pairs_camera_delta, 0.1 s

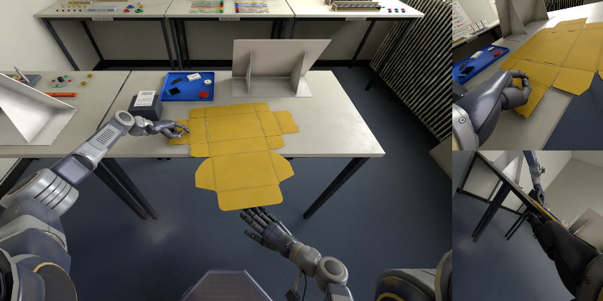R 112 293 661, -36 26 90, -62 -79 -1, 31, tips 55 104 75, 27 144 97, 5 156 97, -18 145 97, -39 122 87. L -206 -41 816, 36 63 68, -50 75 -43, 0, tips 32 -78 95, 29 -108 122, 6 -40 64, -10 -37 58, -22 -37 55. Base. Head 0 52. Camera 1463, 0 -62 -78

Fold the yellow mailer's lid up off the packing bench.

R: position x=-7 y=+8 z=+6 rotation rx=+0.0 ry=-0.4 rz=-0.6 grip=-1 index index_x=+0 index_y=+0 index_z=-1 middle middle_x=+0 middle_y=-3 middle_z=+4 ring ring_x=+0 ring_y=+0 ring_z=+0 little little_x=+0 little_y=+2 little_z=-2 | L: position x=+1 y=+4 z=+2 rotation rx=-0.7 ry=-0.2 rz=+0.6 thumb thumb_x=+0 thumb_y=+0 thumb_z=+0 index index_x=-1 index_y=+5 index_z=+2 middle middle_x=+0 middle_y=+0 middle_z=+0 ring ring_x=+0 ring_y=+0 ring_z=+0 little little_x=+0 little_y=+0 little_z=+0 | base forward=+0 left=+0 turn_left=+0.0 | head pan=+0.1 tilt=-0.2
